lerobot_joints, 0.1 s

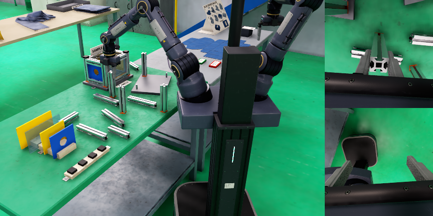R joints -14 -6 -12 106 -22 82 5, 333 -295 351, 0 0 -100, 0 -100 0, 110. L joints 27 31 -36 84 8 53 -91, 338 593 142, 0 0 -100, -52 -86 0, 30. Torso joints 595. Base. Camera -1400 380 888, 87 -4 -49, -5 -100 0
{"right_j1.pos": -14.4, "right_j2.pos": -6.2, "right_j3.pos": -12.3, "right_j4.pos": 105.5, "right_j5.pos": -21.6, "right_j6.pos": 82.0, "right_j7.pos": 5.5, "right_grip.pos": 100, "left_j1.pos": 26.8, "left_j2.pos": 30.6, "left_j3.pos": -36.3, "left_j4.pos": 84.1, "left_j5.pos": 8.1, "left_j6.pos": 53.4, "left_j7.pos": -91.4, "left_grip.pos": 27, "t1.pos": 594.5, "forward.pos": 0.0, "left.pos": 0.0, "turn_left.pos": 0.0}

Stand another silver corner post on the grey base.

{"right_j1.pos": -14.4, "right_j2.pos": -6.3, "right_j3.pos": -12.3, "right_j4.pos": 105.3, "right_j5.pos": -21.5, "right_j6.pos": 82.2, "right_j7.pos": 5.4, "right_grip.pos": 100, "left_j1.pos": 20.9, "left_j2.pos": 28.0, "left_j3.pos": -39.7, "left_j4.pos": 84.2, "left_j5.pos": 7.0, "left_j6.pos": 56.9, "left_j7.pos": -88.1, "left_grip.pos": 18, "t1.pos": 593.5, "forward.pos": 0.0, "left.pos": 0.0, "turn_left.pos": 0.0}
